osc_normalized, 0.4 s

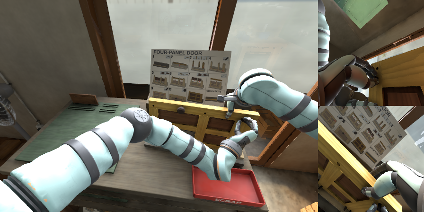R 567 -132 1094, 0 0 -100, 100 0 0, 17, tips 13 22 104, 19 52 106, 5 52 105. L 537 -185 1086, 100 0 0, 0 84 -54, 6, tips 13 -30 105, 20 -49 105, 6 -50 105. Base. Head 14 36. Camera 109 20 1459, 75 20 -63, 25 -97 -2

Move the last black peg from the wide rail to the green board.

[0.000, 0.000, 0.000, 0.000, 0.000, 0.000, 0.95, 0.000, 0.000, 0.000, 0.000, 0.000, 0.000, 0.000, 0.000, 0.000, 0.012, -0.001, 0.000, 0.000, 0.000, 0.000, 1.00, 0.000, -0.017, 0.000, -0.005, -0.005, 0.002, 0.000, 0.007, -0.001, 0.000, 0.000, 0.000, 0.000, 0.000]
